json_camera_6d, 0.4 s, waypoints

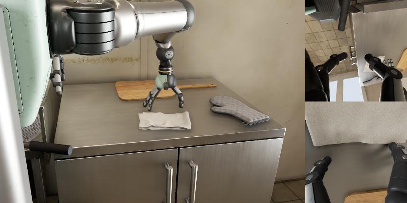R 61 16 1296, 3 93 37, -100 4 -2, 126, tips 0 -64 145, 23 74 147, 0 94 136, -23 95 135. L -281 -65 890, 15 85 51, -5 -51 86, 36, tips 0 28 145, 23 -102 130, 0 -26 147, -23 -103 129. Camera 521, 2 -93 -37
{"right": {"position": [0.061, 0.016, 1.296], "rotation": [0.034, 0.365, -0.930, -0.999, 0.045, -0.019], "gripper": 0.126, "thumb": [0.000, -0.064, 0.145], "index": [0.023, 0.074, 0.147], "middle": [0.000, 0.094, 0.136], "ring": [-0.023, 0.095, 0.135]}, "left": {"position": [-0.281, -0.065, 0.890], "rotation": [-0.987, 0.160, 0.034, -0.053, -0.510, 0.858], "gripper": 0.036, "thumb": [0.000, 0.028, 0.145], "index": [0.023, -0.102, 0.130], "middle": [0.000, -0.026, 0.147], "ring": [-0.023, -0.103, 0.129]}}

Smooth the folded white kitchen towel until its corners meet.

{"right": {"position": [0.061, 0.026, 1.300], "rotation": [0.034, 0.369, -0.929, -0.999, 0.046, -0.019], "gripper": 0.126, "thumb": [0.000, -0.064, 0.145], "index": [0.023, 0.074, 0.147], "middle": [0.000, 0.094, 0.136], "ring": [-0.023, 0.094, 0.136]}, "left": {"position": [-0.280, -0.065, 0.890], "rotation": [-0.987, 0.160, 0.034, -0.053, -0.510, 0.859], "gripper": 0.036, "thumb": [0.000, 0.028, 0.145], "index": [0.023, -0.103, 0.129], "middle": [0.000, -0.026, 0.146], "ring": [-0.023, -0.103, 0.129]}}
